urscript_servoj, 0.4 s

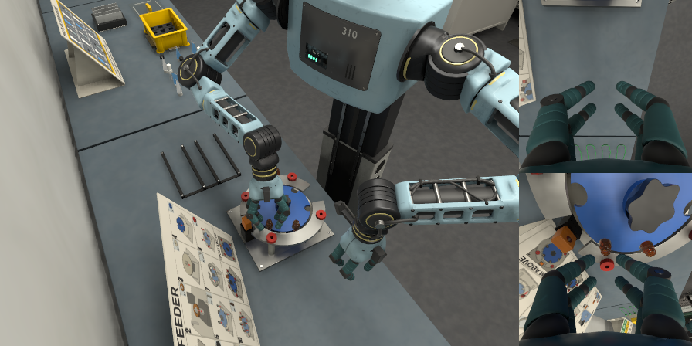R joints 47 23 -82 109 -140 74 126, 373 46 975, 20 28 -94, -74 67 5, 27, tips 18 -22 131, 19 22 131, -19 22 131, -19 -21 131. L joints 65 77 -86 128 72 -77 35, 352 281 1031, 0 0 -100, -95 31 0, 28, tips 19 22 131, 19 -22 132, -19 -22 131, -19 22 131. Torso joints 877. Base. Camera 742 396 1753, -46 -47 -76, -70 71 -2
servoj([0.8172, 0.3995, -1.4373, 1.8974, -2.4436, 1.2992, 2.1941]) # right
rq_move(193) # right
set_thumb([0.018, -0.022, 0.131]) # right
set_index([0.019, 0.022, 0.131]) # right
set_middle([-0.019, 0.022, 0.131]) # right
set_ring([-0.019, -0.021, 0.131]) # right
servoj([1.1269, 1.3507, -1.5065, 2.2370, 1.2634, -1.3450, 0.6035]) # left
rq_move(191) # left
set_thumb([0.019, 0.022, 0.131]) # left
set_index([0.019, -0.022, 0.132]) # left
set_middle([-0.019, -0.022, 0.131]) # left
set_ring([-0.019, 0.022, 0.131]) # left
set_torso([0.877])
set_base([0.000, 0.000, 0.0000])

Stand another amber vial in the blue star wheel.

servoj([0.8440, 0.4040, -1.4276, 1.9451, -2.4300, 1.3484, 2.1905]) # right
set_thumb([0.018, -0.022, 0.132]) # right
rq_move(190) # left
set_index([0.019, -0.023, 0.132]) # left
set_middle([-0.019, -0.021, 0.131]) # left
set_ring([-0.019, 0.021, 0.131]) # left
